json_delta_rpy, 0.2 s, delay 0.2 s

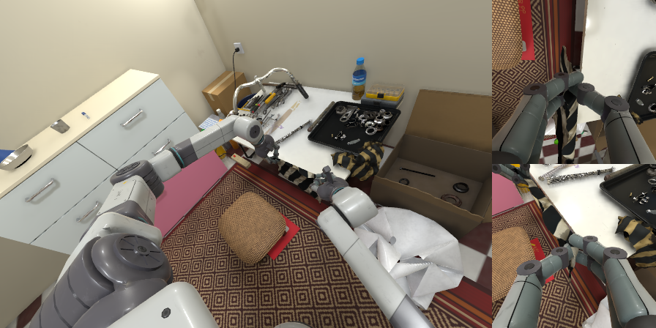R 639 331 493, 40 72 -57, 87 -49 0, 0, tips 0 -4 145, 12 2 147, -12 6 145. L 641 545 494, 26 -1 -97, 97 0 26, 0, tips 0 1 144, 12 3 144, -12 -3 148. Camera 319 71 1123, 26 65 -71, 66 -66 -36

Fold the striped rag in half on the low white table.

{}
